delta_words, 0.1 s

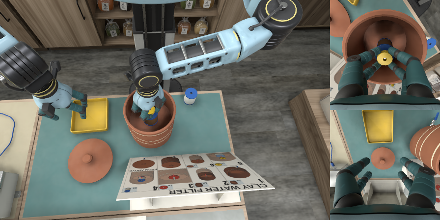R -266 537 227, 0 100 0, 100 0 7, 62, tips 18 -39 131, 19 39 131, -19 39 131, -19 -40 131. L -33 584 257, 0 100 0, 69 0 72, 14, tips 19 14 131, 19 -16 131, -19 -16 131, -19 15 131. Base. Camera 818, 3 92 40, 100 -3 0

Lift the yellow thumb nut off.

R right 0 open 1t500500500i500500500m500501500r500499500 L right 0 tipaway 0 close 6t500498500i500504499m500503499r500496499 B500500500
